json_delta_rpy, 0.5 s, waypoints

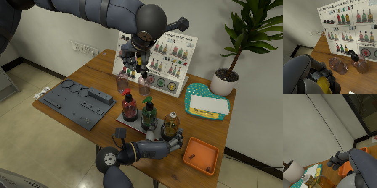R 463 -73 120, 97 9 -24, 9 -100 0, 73, tips 15 2 124, 24 90 126, 7 91 126, -10 41 63, -22 40 56. L 541 91 271, 0 0 -100, -56 -83 0, 21, tips 15 -29 124, 21 -66 126, 4 -63 125, -13 -59 122, -28 -60 109. Base. Camera 174 -165 604, 57 39 -72, 56 -83 -1

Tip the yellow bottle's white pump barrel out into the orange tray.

{"right": {"position": {"x": -2.7, "y": -0.4, "z": 37.9}, "rotation": {"roll": 0.7, "pitch": -9.1, "yaw": 1.1}, "grip": 0.75, "thumb": {"thumb_x": 0.1, "thumb_y": 0.2, "thumb_z": 0.0}, "index": {"index_x": 0.0, "index_y": -0.3, "index_z": 0.0}, "middle": {"middle_x": 0.0, "middle_y": -0.6, "middle_z": -1.0}, "ring": {"ring_x": 0.0, "ring_y": -0.1, "ring_z": 2.7}, "little": {"little_x": 0.1, "little_y": -0.3, "little_z": 3.3}}, "left": {"position": {"x": 21.7, "y": 118.8, "z": 26.7}, "rotation": {"roll": 0.2, "pitch": 0.1, "yaw": 0.0}, "grip": 0.06, "thumb": {"thumb_x": 1.3, "thumb_y": -25.0, "thumb_z": -9.0}, "index": {"index_x": -1.4, "index_y": 19.1, "index_z": -7.0}, "middle": {"middle_x": 1.2, "middle_y": 9.1, "middle_z": -3.2}, "ring": {"ring_x": 0.0, "ring_y": -0.7, "ring_z": 0.0}}, "base": {"forward": -0.1, "left": 0.0, "turn_left": 0.0}}
